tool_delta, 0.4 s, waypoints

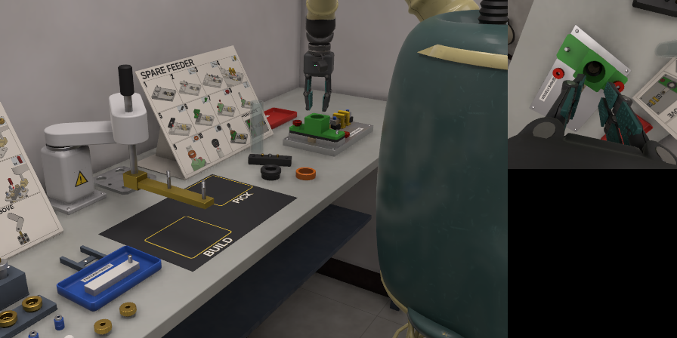R 184 475 1642, 0 100 0, -97 0 26, 35. Base. Camera 1449, 0 38 92, 100 0 0

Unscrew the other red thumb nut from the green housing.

R503526498500500603500 B500500500
